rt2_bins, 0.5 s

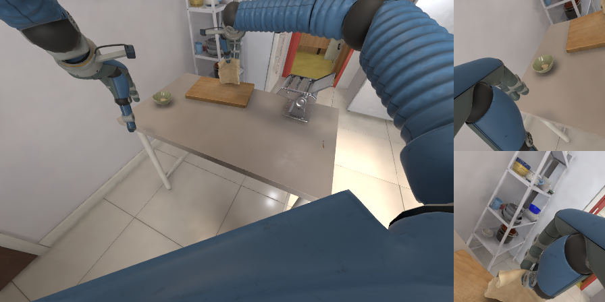R 1020 -342 184, 32 -13 -94, 89 -31 34, 1, tips 25 64 196, 38 91 200, 7 91 200, -22 86 194. L 697 135 167, 0 0 -100, -100 0 0, 154, tips 26 17 196, 37 -167 198, 7 -168 200, -22 -169 194. Camera 97 -27 524, 63 -21 -75, -32 -95 0

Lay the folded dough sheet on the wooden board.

0 122 139 127 122 120 184 255 128 128 128 128 128 128 128 128 128 128 128 128 128 128 128 128 128 128 0 128 128 128 128 128 128 128 128 128 128 128 128
